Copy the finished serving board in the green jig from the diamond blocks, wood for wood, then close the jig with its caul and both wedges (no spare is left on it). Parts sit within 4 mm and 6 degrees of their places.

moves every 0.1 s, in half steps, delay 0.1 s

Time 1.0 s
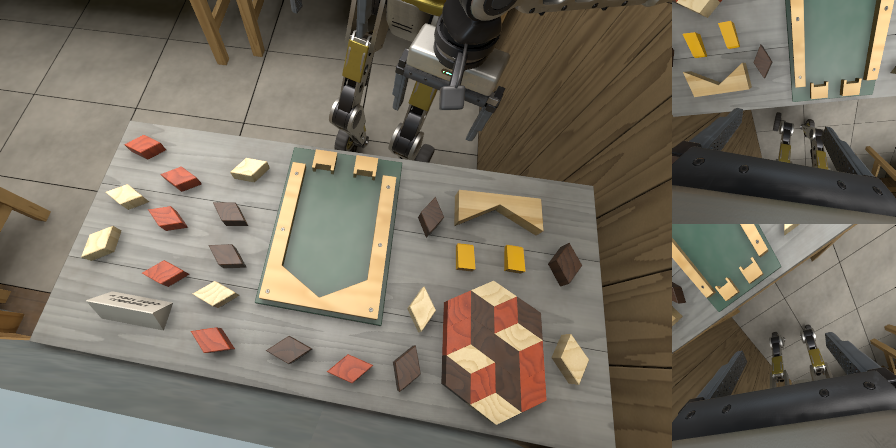C569 R495604380500600500413500550110e445559431 L535612336500600500413500549110e603568357

hold
B501500495
B503500483
B507500467
R497500500 L497500500 B510500452
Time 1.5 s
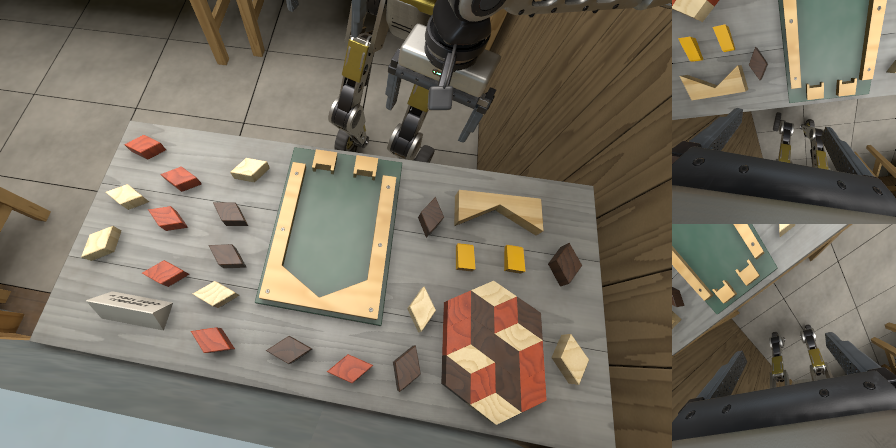C569 R492604381500600500415500552110e444559432 L530612336500600500415500552110e600568356

L494500500 B512499441
R499500501 B514499434
R497500503 B514499431
B514499433
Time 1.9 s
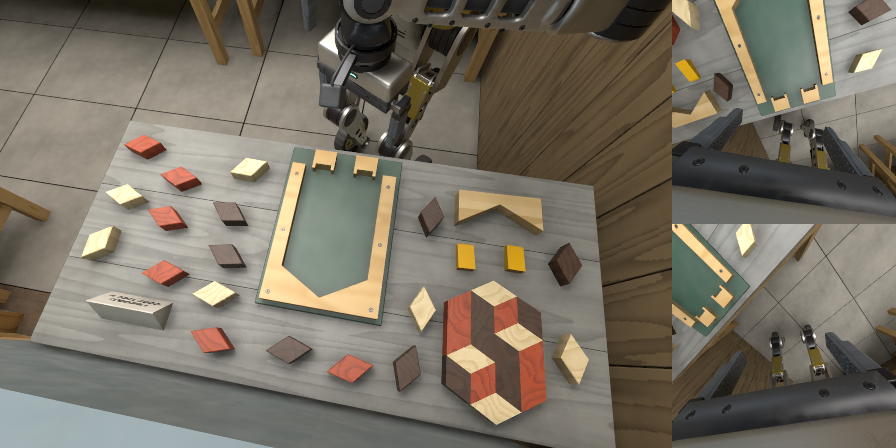C569 R473604388500600500426500567110e436559446 L502612336500600500426500567110e577568344

B512499440
B510500450
R501500499 B507500463
L504500499 B504500479
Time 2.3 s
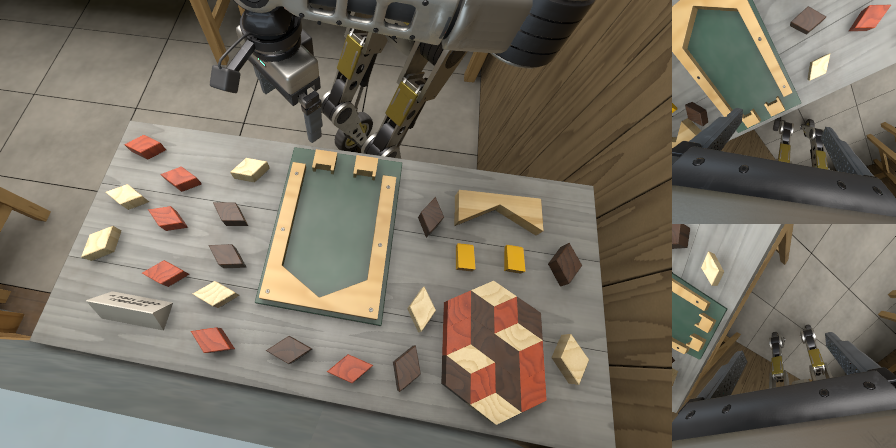C569 R458604397500600500439500579110e431559462 L478612342500600500438500579110e551568336

R503500497 B504500494
B511500501
B524500502
B538500500
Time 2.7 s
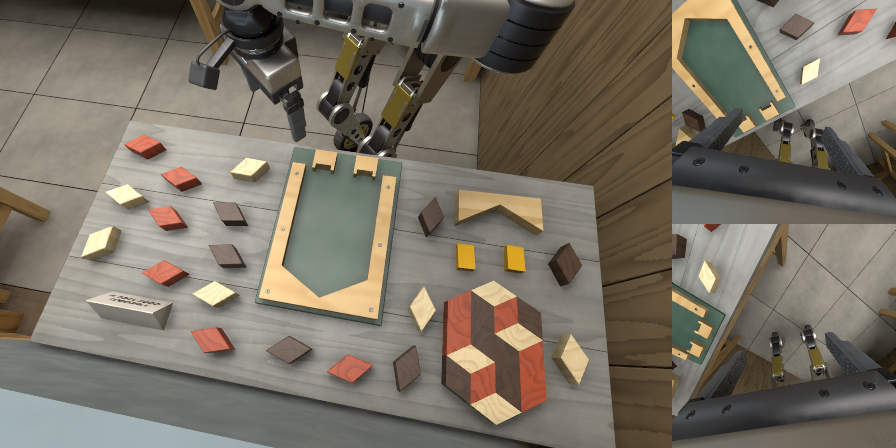C569 R455604397500600500440500580110e429559464 L473611341500600500440500580110e545568334

B549500499
B557500499
R500500500 B561500500
B562500500
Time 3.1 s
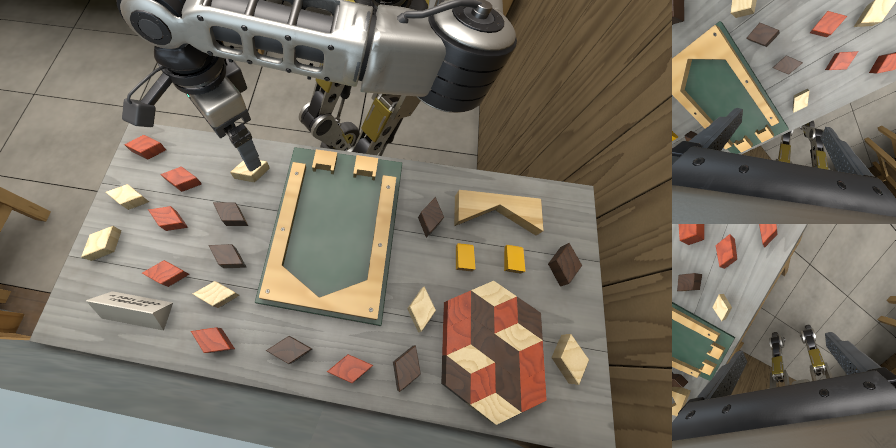C569 R436604383500600500440500580110e413559452 L455612327500600500440500580110e529568322

B559500500
B554500500
B546500500
B535500499
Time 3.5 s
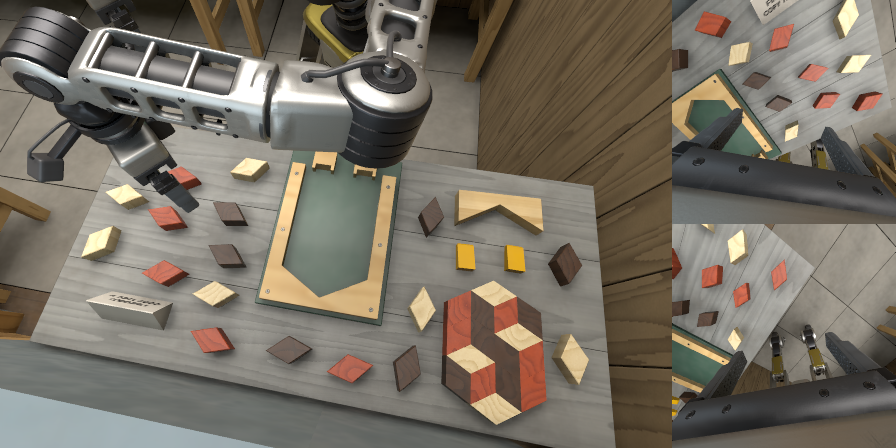C569 R416604368500600500440500580110e392559436 L435612312500600500440500580110e508568306

B521500499
L504498501 B508500501
B501500507
B501500516
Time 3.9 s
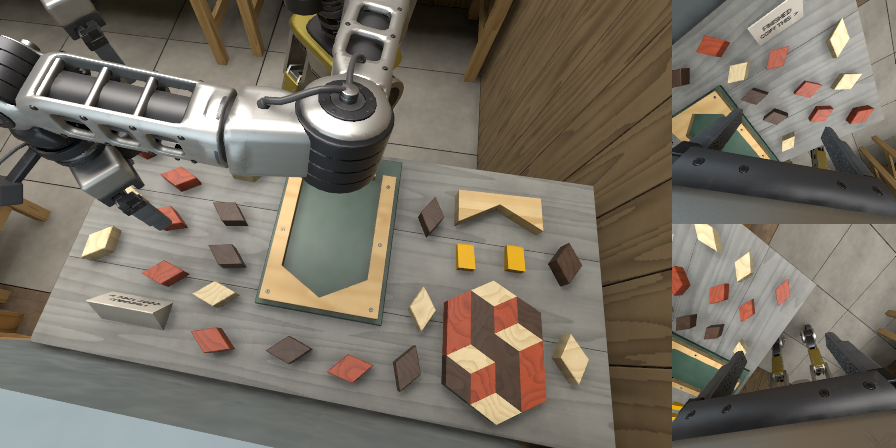C569 R410604363500600500440500580110e384559430 L429612307500600500440500580110e499568300

B503500528
B505500540
R501500499 L501500499 B506500550
R503500497 B507500559
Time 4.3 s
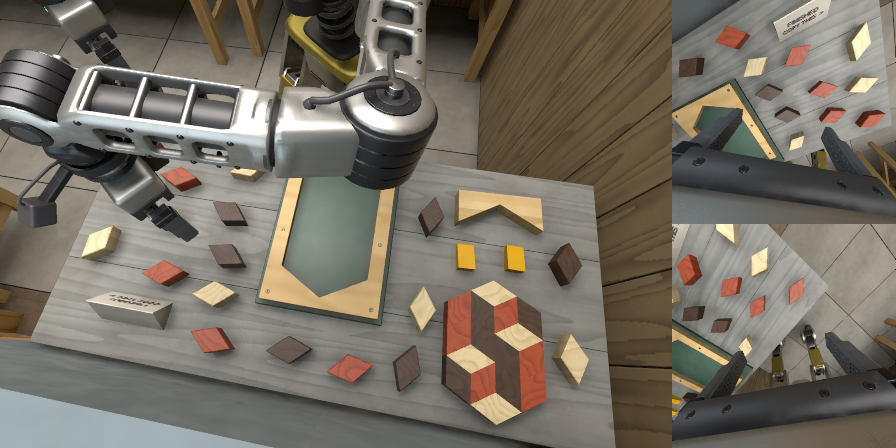C569 R415604355500600500433500574110e383559421 L439612301500600500433500574110e508568300

L501500499 B508500566
B509501572
B509501575
L503500500 B509501577
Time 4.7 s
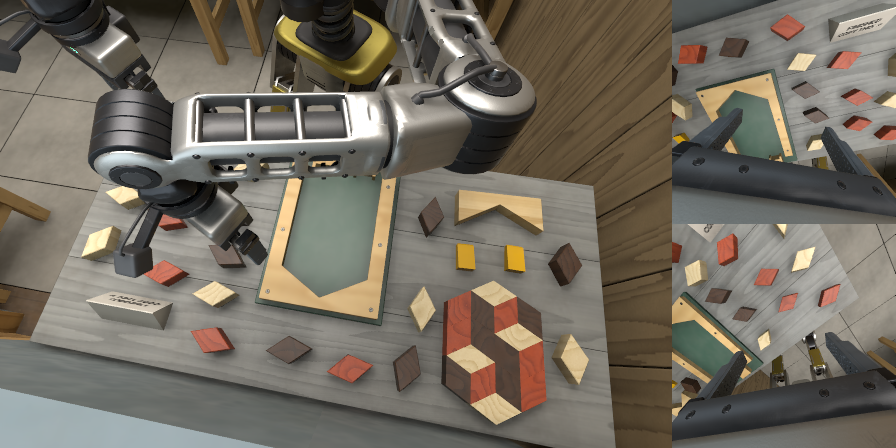C569 R428604338500600500419500559110e383559397 L463612290500600500419500558110e530568304

B509500577
B509500575
B508501570
B507501565
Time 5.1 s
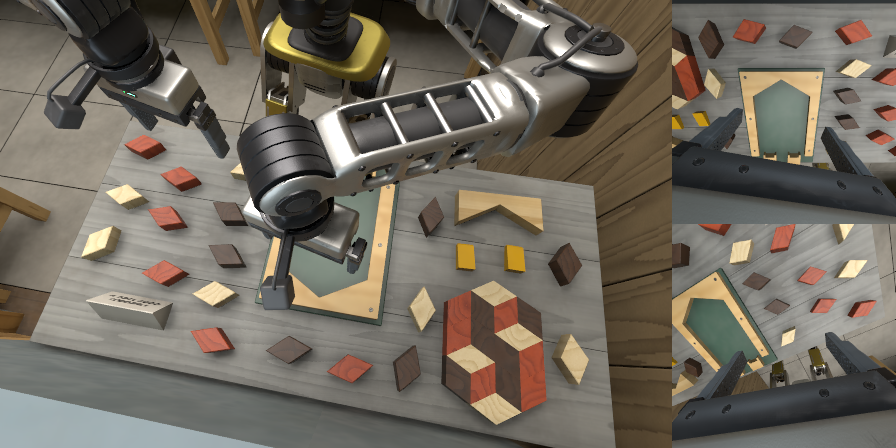C569 R446604323500600500408500538110e389559370 L492612285500600500408500538110e554568313

B506500558
L497500500 B506500549
B505500538
B503500527
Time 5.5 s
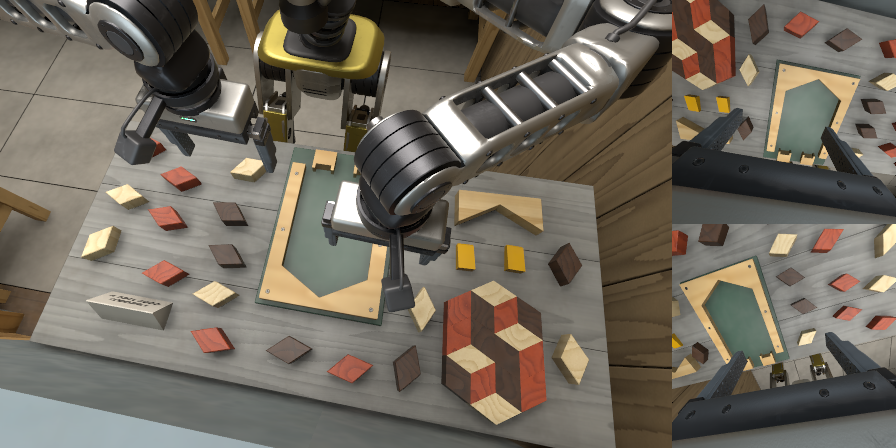C569 R462604316500600500403500523110e398559351 L512612285500600500403500522110e570568324

R499500501 B502500516
R497498503 L496498501
R497500500
hold
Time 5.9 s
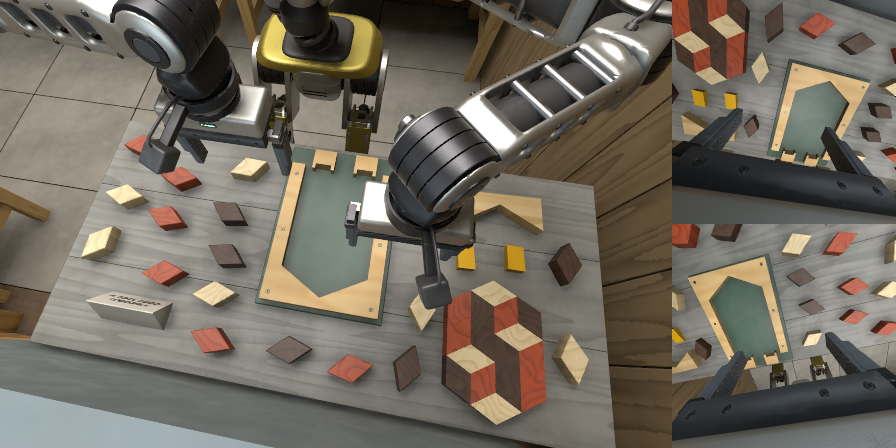C569 R465604314500600500402500519110e401559346 L517612286500600500402500518110e575568328

R500500500
hold
hold
R480500503500492486460 L506508492493504501460
R457500505498484469460 L512516480486510503460
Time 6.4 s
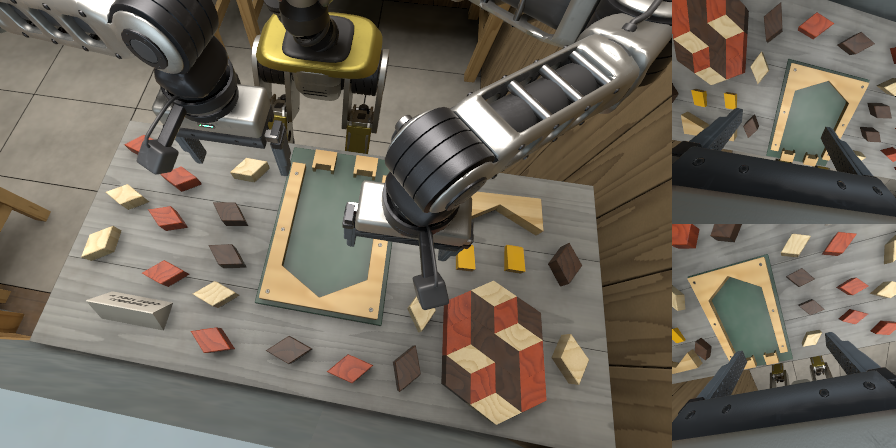C569 R465604314500600500402500519110e401559346 L517612286500600500402500518110e574568328

R426504504491478453463 L517524469479512501460
R405510503482476447500 L523530458473512498479
R393528493467486460500 L528536445473504490500
R393548479458502480500 L528538437478490483500
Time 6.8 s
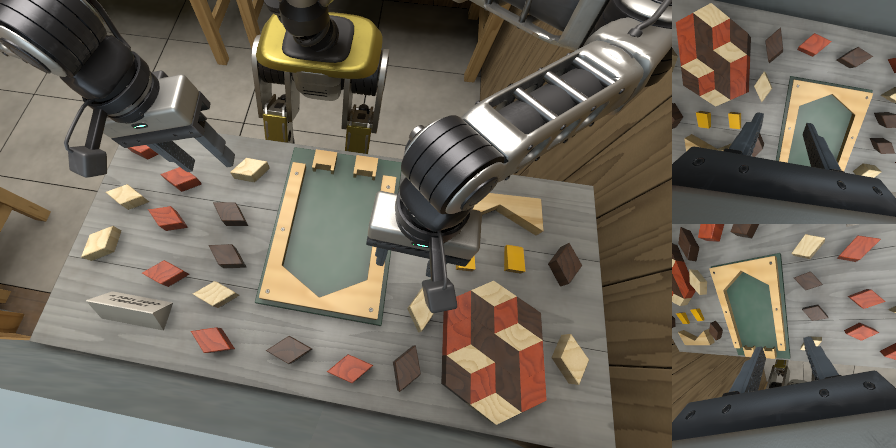C569 R451605315531595495405531502053e377571358 L521617279499599485404503526053e579571330

R404574462459526504500 L524536444488474481500
R419592448467550521500 L520538461499460484500
R439596440484566524500 L519542476506452492500
R454592436504574518500e528512451 L517546489510452502500
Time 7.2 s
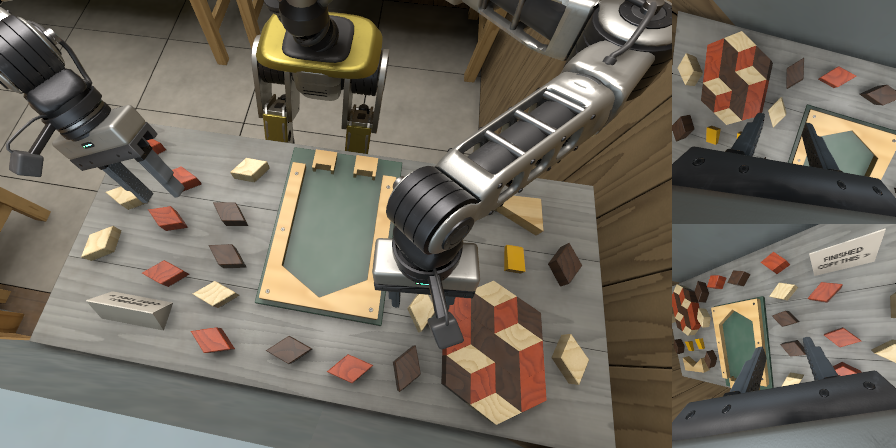C569 R430620307528589463406533508053e362582376 L526625268515596477402517508053e573573326

R464582440524574510500 L518554502514456512500
R470570446535570502500 L518560510515462519500
R475556457544564496500 L518556513512468521500
R479544464547554494500 L515546513510476521500
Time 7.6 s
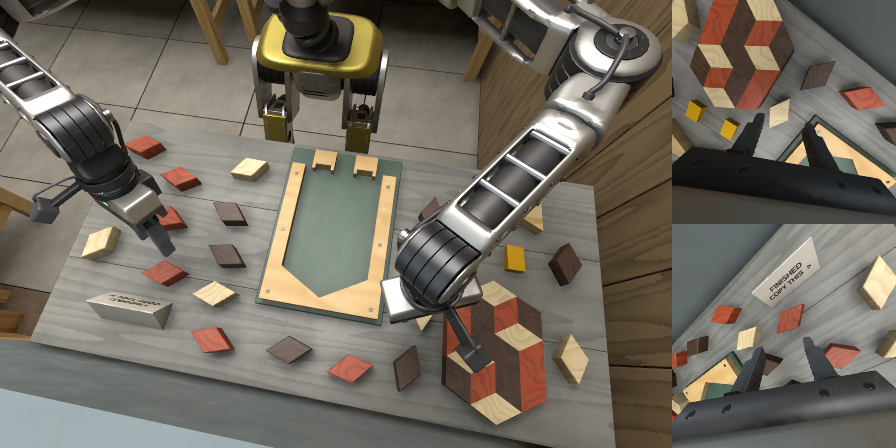C569 R421638294501595469422520559053e370585363 L530636267514599492403512477053e571578325

R485528476538540494500 L511536511508484517500
R492516486528526495500 L508526509507492513500
R496506493516512496500 L503512506503496509500
R499502499504504499500 L501502501
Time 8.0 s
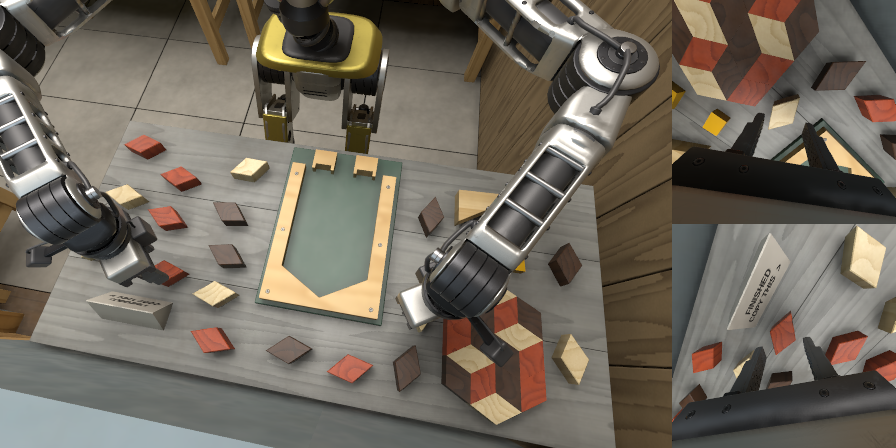C569 R418645289500600498445501584053e382587352 L532645270501600500406501465053e576583327

hold
hold
L500516500501502499500
L500534500
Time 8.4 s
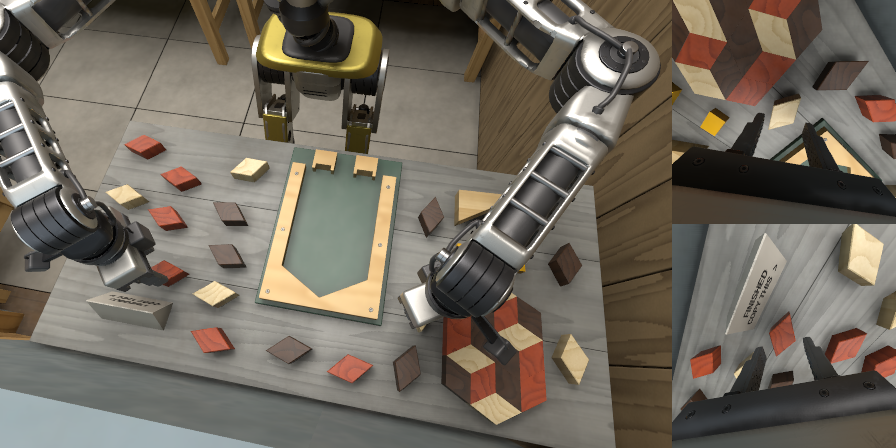C569 R418645289500600500447500585053e383587352 L533645270500600500407500464053e576583327

L501540501
L500534500
L500526500
L500516500
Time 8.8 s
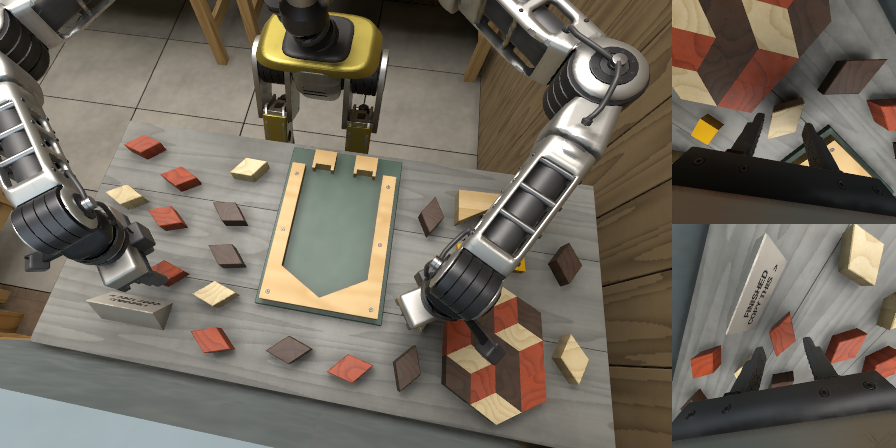C569 R418645289500600500447500585053e383587352 L533652270500600501406500465053e576586327

hold
hold
hold
L500500500500500500460
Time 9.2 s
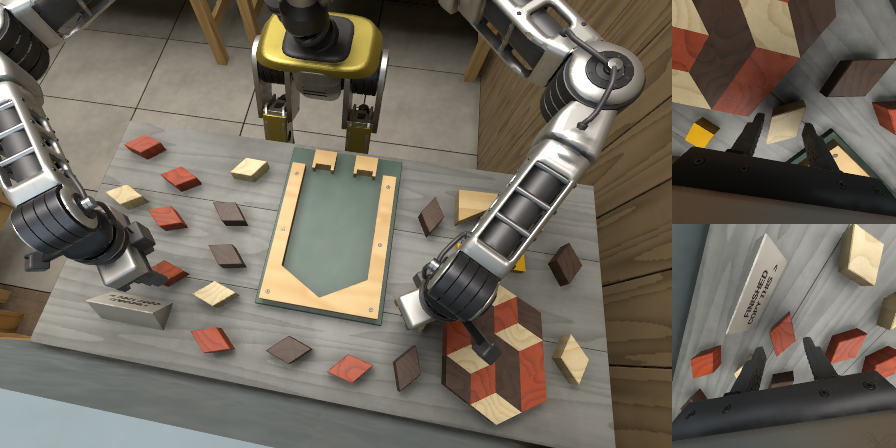C569 R418645289500600500447500585053e383587352 L533655270500600500406500465053e575587327

L500500500500500500460
L500500500500500500460
L500500500500500500490
L500488500500500500490
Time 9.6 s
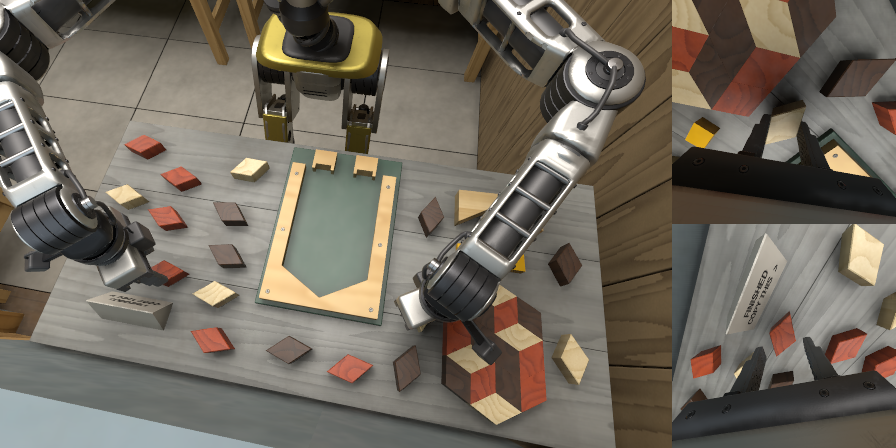C569 R418645289500600500447500585053e383587352 L533655270500600500406500465037e575587327

L500468500500500500490
L487446504500492500500
Re500502500 L467430509500476500500e492464494
L449436513500458500500
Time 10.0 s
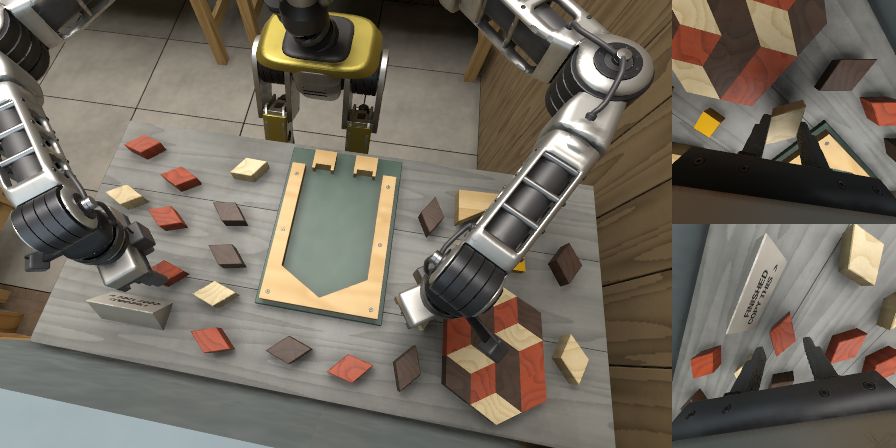C569 R418645289500600500447500585053e383587352 L531646271500600500408500460037e576585327

L436456517500442500500
L432478519500434500500
L433488520500430500500
L435494519500428500500
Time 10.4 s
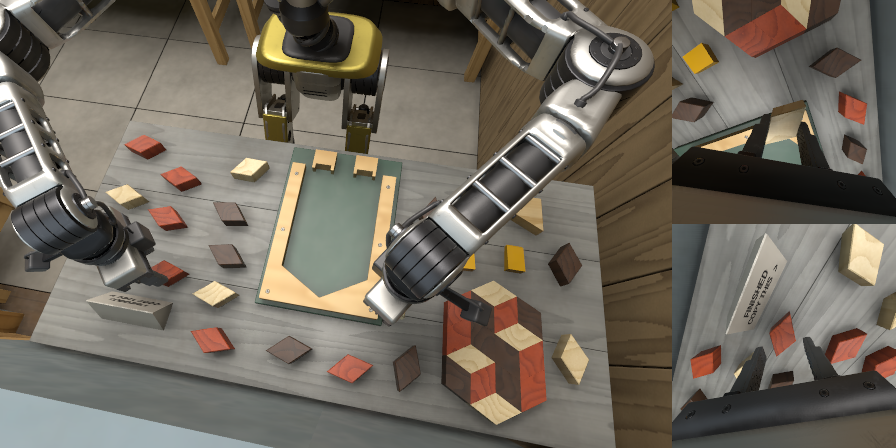C569 R418645289500600500447500585053e383588352 L517638274500600500434500425037e571580324

L436496517500428500500
L437498519499428501500
L437500519499428501500
L435504519500432500500
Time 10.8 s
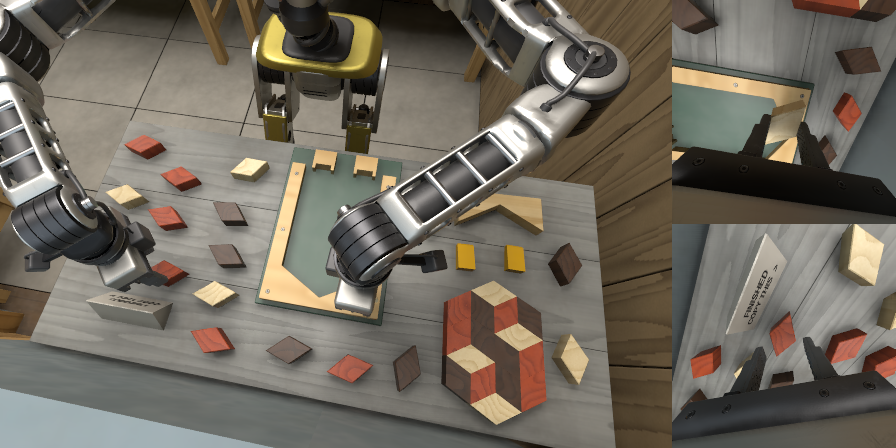C569 R418645289500600500447500585053e383588352 L503637279500600500482500402037e563579321

L433510517500436500500e454498487
L443518516500446500500e459500489
L462524512500460500500e470508492
L480522505499476501500e485510496
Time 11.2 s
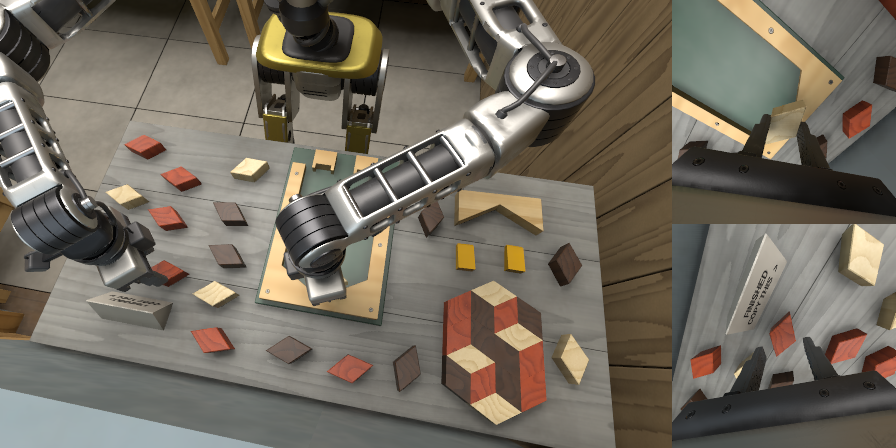C569 R418645289500600500447500585053e383588352 L490640282501600500525500403037e553579318

L493510501499490501500e496504499
hold
hold
hold
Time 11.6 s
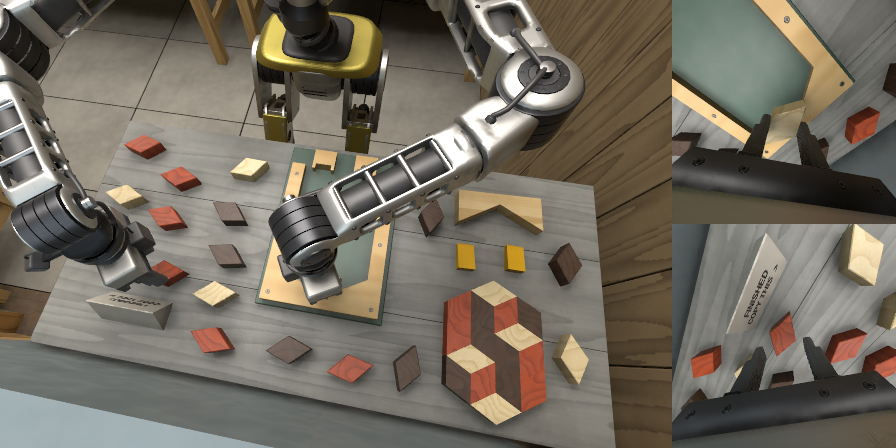C569 R418645289500600500447500585053e383587352 L489642283500600499532499405037e552580317

R501516499 L501508499501500501500
R501534499 L501518499
R501540499 L501530499
R500536500 L500538497
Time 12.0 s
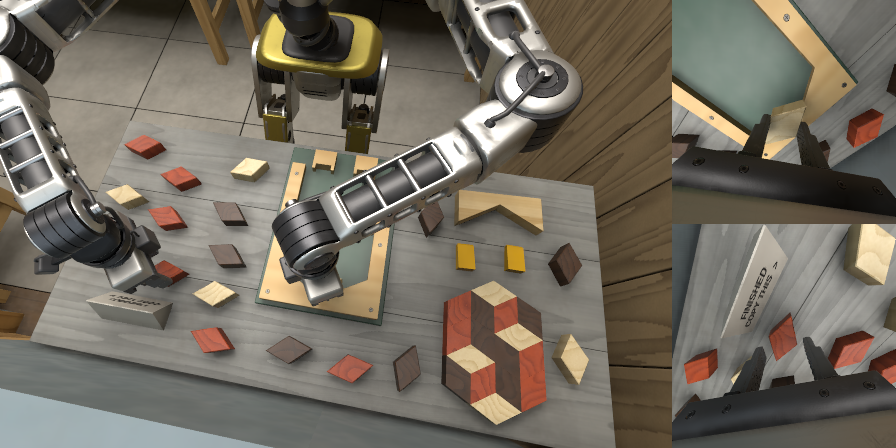C569 R418650288500600500447500585053e383589352 L489645283499600500532500405037e552581317

R500526500 L500534494
R500516500 L500526492
L502516493
R500502500 L503508494
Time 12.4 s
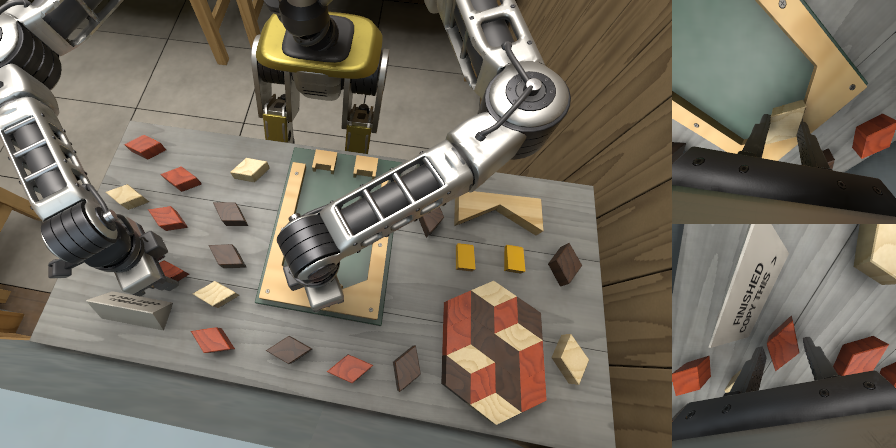C569 R418655288500600500447500585053e384592352 L489651281499600500532500405037e551585317

hold
hold
R500500500501500501460 L500502497501500499510
R500500500501500501460 L500502497501500499507
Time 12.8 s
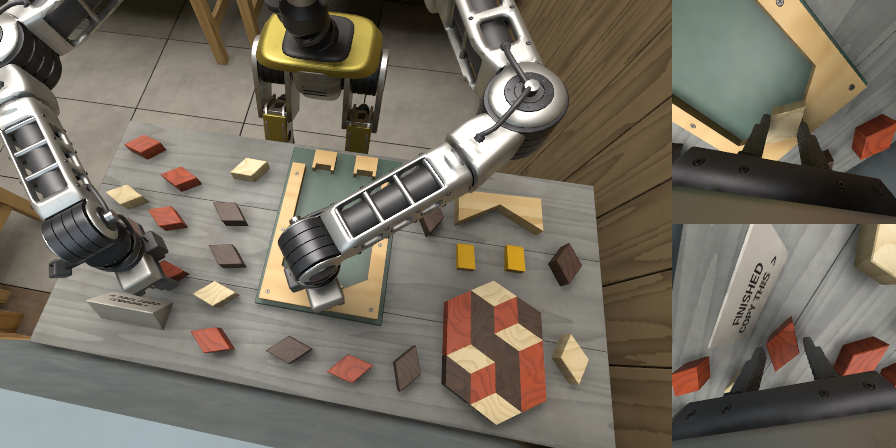C569 R418655288500600500447500585053e384592352 L489652281500600500532500405037e551585317

R500500500500500500460 L500502500500500500500
R500500500500500500490
R500496500500500500490 L500496500
R500478500500500500490 L501474499
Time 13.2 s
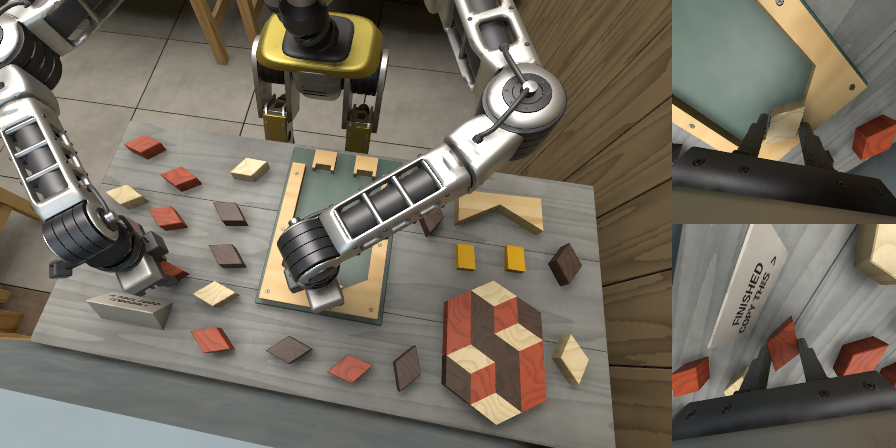C569 R418655288500600500447500585037e384592351 L489652281500600500533500405044e550585317

R504456499 L504452496500504500500
R524436502500494500500 L523448481500530497500
R549428502500488500500 L544460463502558493500
R578442503500478500500 L556478451502572490500
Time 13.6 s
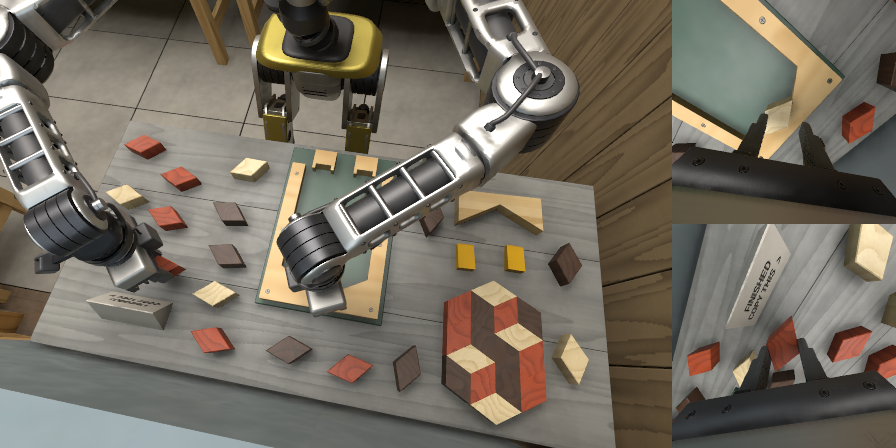C569 R421644289500600500444500583037e384588351 L493643278502600500518500402044e551582317

R600462506500468500500 L556494451500576489500
R612480506501462499500 L552500453497576489500
R614492506501458499500 L550500454496576490500
R613498505500456500500 L547500454494578491500
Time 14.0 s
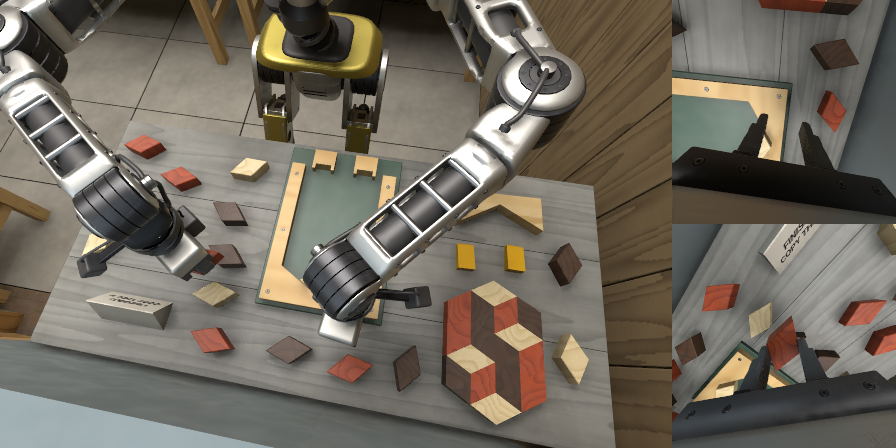C569 R443637290500600501426500567037e394584345 L504641267509600497462500407044e552580318

R614500506500456500500 L546500455493578493500
R614500506500458500500 L547498454493578493500
R612502506499460499500 L547500451492576494500
R605506504499464499500 L547504451490574496500
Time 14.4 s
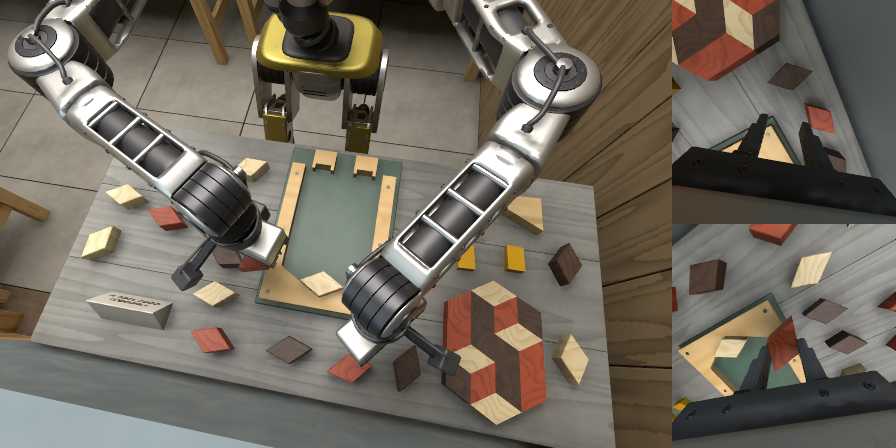C569 R468637291499600501408499539037e411584338 L515641257510599486418500443044e556580319

R593512504500470500500 L546510453490568496500
R566520505500480500500 L536516462493554498500
R537526503500488500500 L522522476496538499500
R514518500 L510516487496520499500
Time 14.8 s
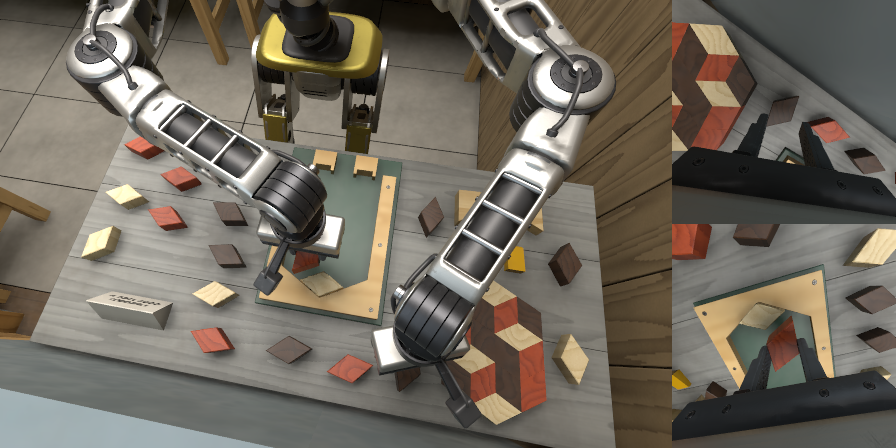C569 R486640292499600501402499521037e428585337 L524644248503597477401500485044e561582320

hold
L500500500500500500500
hold
R500500500
hold
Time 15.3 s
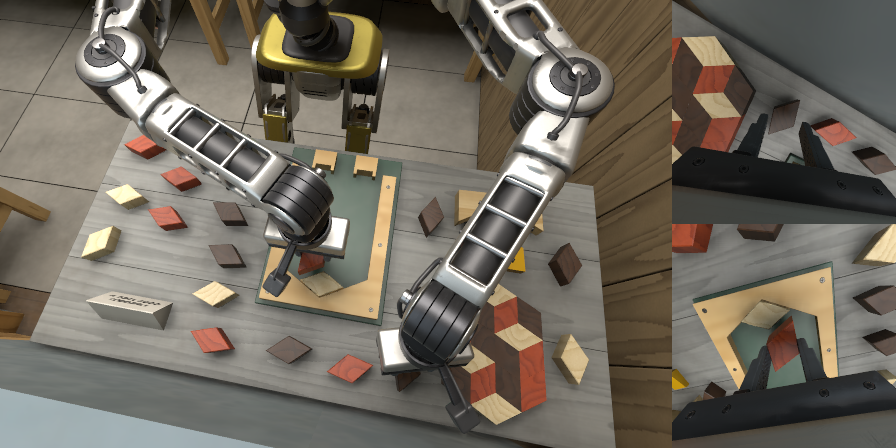C569 R487642292499600501402499520037e430586337 L524645247502597476400500491044e562583320

hold
R501508501499498499500 L499516501500500500509
R500518503 L499532501
R499530501 L500540500
R500538500 L500536500
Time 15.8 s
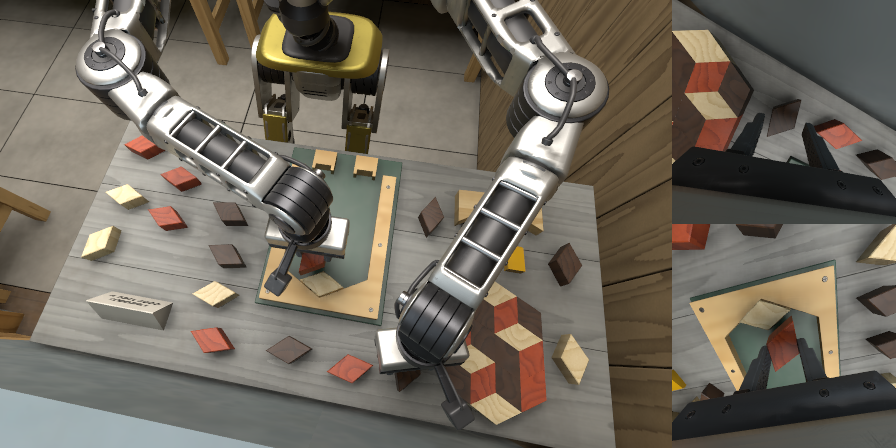C569 R487644293500600500402500519037e430587337 L524649247502597476400500491053e562585320

R500536497 L500526500
R499526493 L501514501
R499516493 L501506501
R500508494
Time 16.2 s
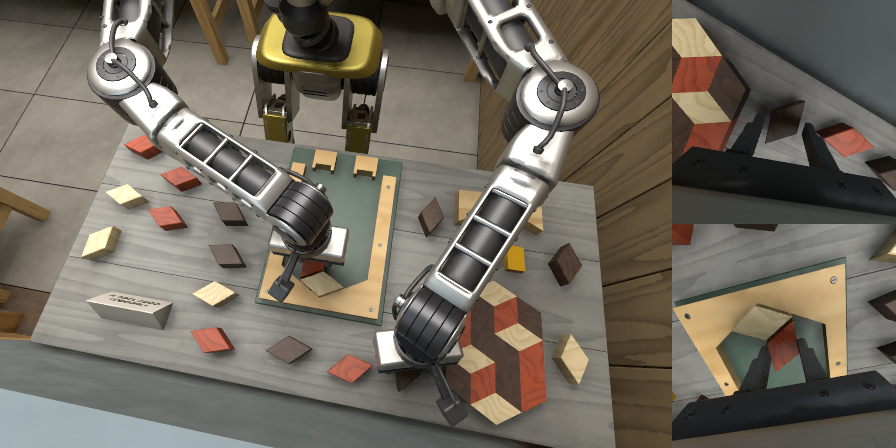C569 R487651292500600500402500519037e431591337 L524654247502597476400500491053e561588320

R500502497
hold
hold
R499500499500500500510 L500500500500500500460
R500500500500500500507 L500500500500500500460
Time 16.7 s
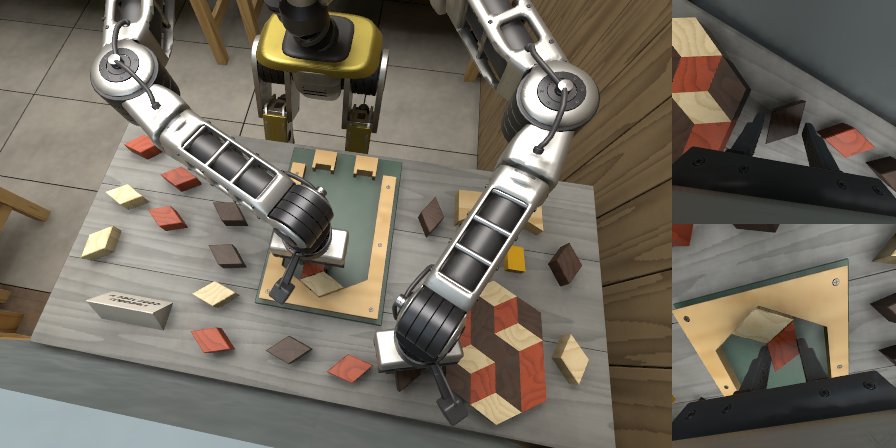C569 R487652291500600500402500519037e431591337 L524654247502597476400500491053e561588320

R500500500 L500500500500500500460
L500500500500500500490
R499488501 L500492500500500500490
R500464506 L500478500500500500490
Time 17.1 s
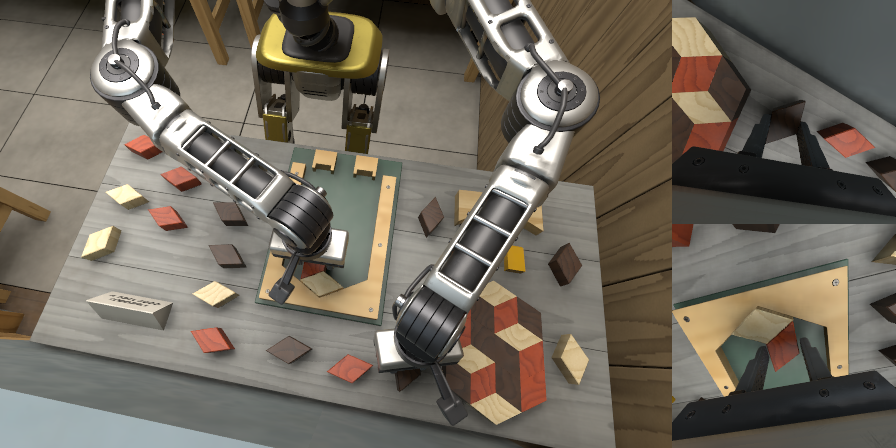C569 R487652291500600500402500519044e431591337 L524654247502597476400500491037e561588320

R480450514500510500500 L496458501
R446452525500526500500 L491444508
R412468533500544500500 L477440519500494500500
R393486539500556500500 L458448538500486500500e500462500
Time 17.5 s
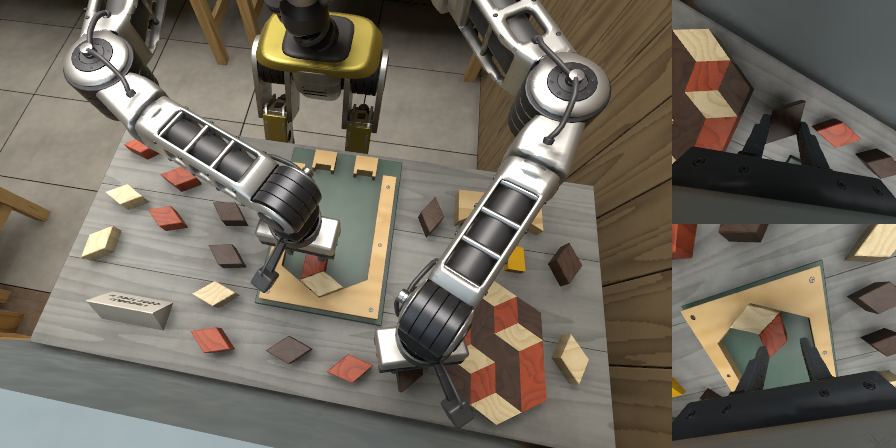C569 R481643294500600500404500527044e423587337 L524646248502597476400500490037e562584321

R388496542501564499500 L447462551500478500500e499468501
R386500543501570499500 L441476560500474500500
R388502542503574500500 L438486560500472500500
R389502541501574501500 L437494561500468500500
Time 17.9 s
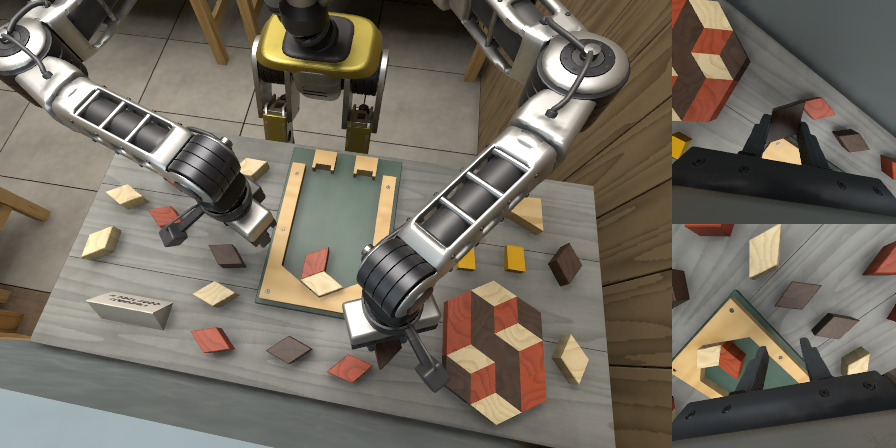C569 R458641303501600499426501568044e397586343 L513638258506597476403500476037e562578321

R390502542501576501500 L435498563500466500500
R392502541500576500500e415494568 L435500563500466500500
R392500541501576499500 L437500561501466501500
R390500542503574500500 L437500561501468501500
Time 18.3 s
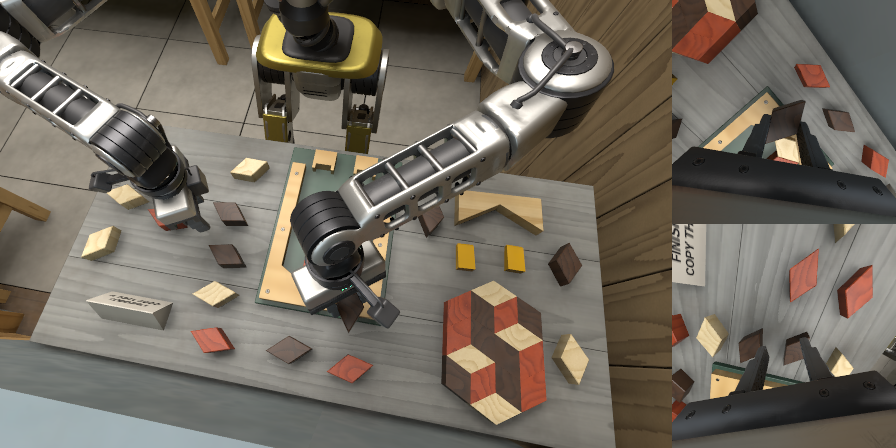C569 R434641312500600499474501597044e377586357 L499637272512597478412500453037e555576319

R390500542501572501500 L435500563500470500500
R388502542500570500500 L435502563500470500500
R389502541500564500500 L441506557500474500500
R396506539501556501500 L450510549500480500500
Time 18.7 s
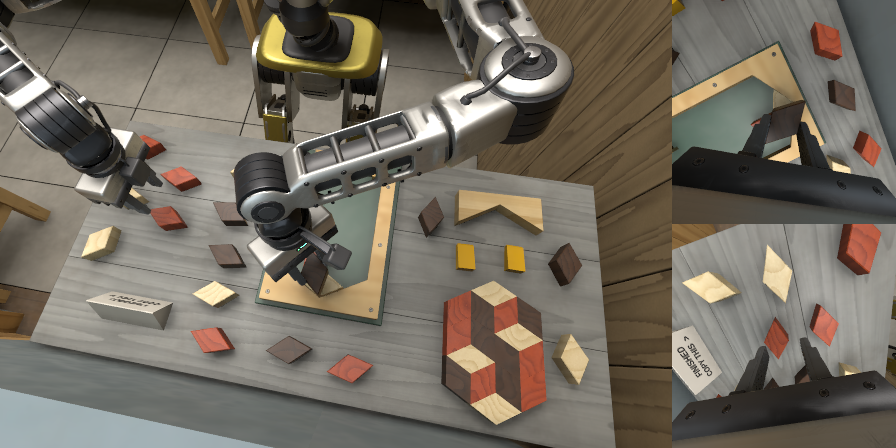C569 R409641321500600499529500596044e362586376 L485637285516597481425500434037e545576317

R416512531501544501500 L463516536501484501500
R445520520500528500500 L477522522501490501500
R470520509500514500500 L490520510500494500500
R487512504501506501500 L497510503500498500500
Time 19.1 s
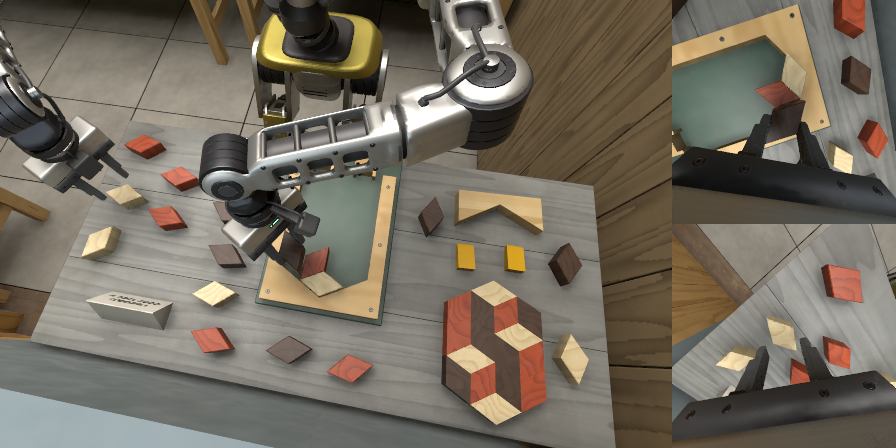C569 R391644328500600499559500581044e356586391 L476640294518597484434500425037e537578316

hold
hold
hold
R503514500500500500509 L501504499
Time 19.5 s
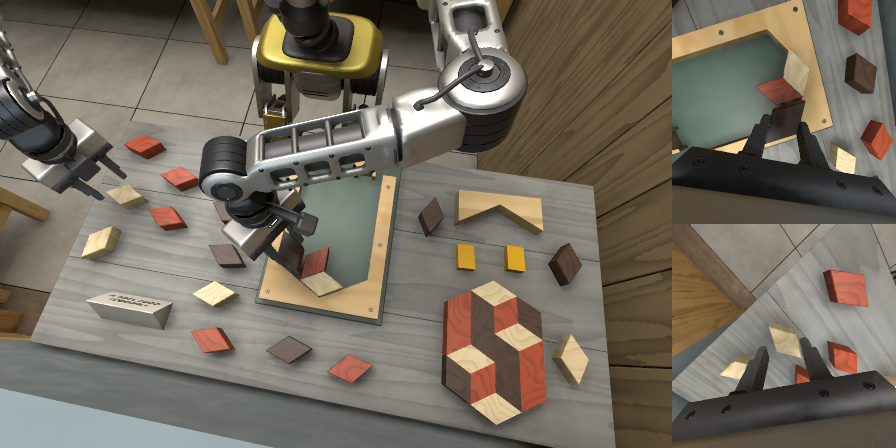C569 R389645328500600500561500579044e356587392 L476642294518597484434500425037e536578316

R504530501 L501510499
R503538503 L500518497
R501536501 L499524499
R500526500 L500528500
